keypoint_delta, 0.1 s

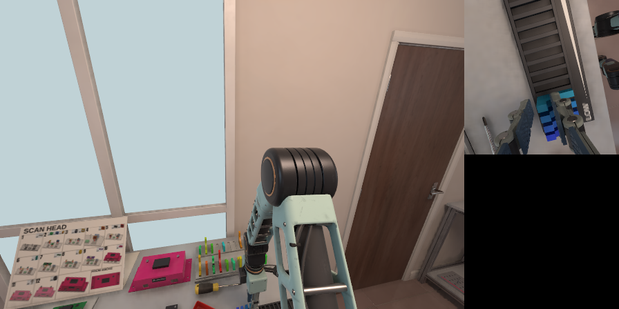R 75 689 401, 0 100 0, 17 0 -98, 27. Base. Camera 758, 0 28 96, 100 0 0

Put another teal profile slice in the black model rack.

R500496500501500496499500504
